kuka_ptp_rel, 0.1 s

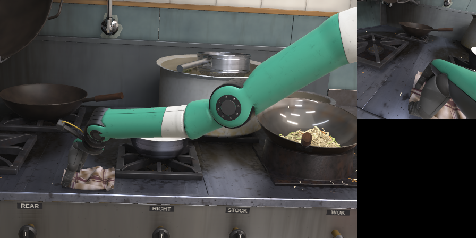R joints -17 44 34 -34 -47 87, 883 184 820, 28 25 -93, 70 -72 1, 24, tips 23 26 153, 23 87 155, 9 54 91. Camera -270 1067 1442, 62 -73 -29, -75 -66 6

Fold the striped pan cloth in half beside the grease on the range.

PTP_REL {A1 -0.05, A2 -0.27, A3 0.84, A4 0.26, A5 -0.49, A6 -0.37}
GRIP(23.4)
